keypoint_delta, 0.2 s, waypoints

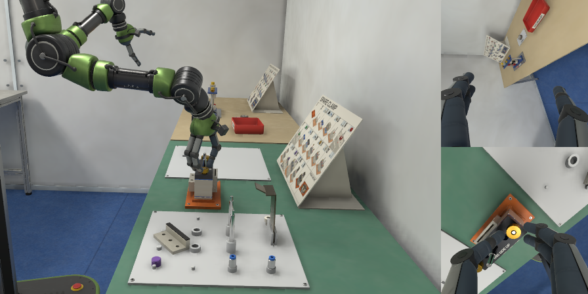R -34 365 1065, -1 100 -1, -66 -2 -75, 31, tips 0 -25 145, 12 23 146, -12 22 146. L -334 93 1835, 55 50 67, -32 87 -38, 126, tips 0 75 145, 12 -74 147, -12 -74 147. Base. Camera 1282, 1 28 96, 100 -4 0

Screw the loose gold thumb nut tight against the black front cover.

R501500500475499517530500484t500500500i500501500m500500500 L500500500 B500500500
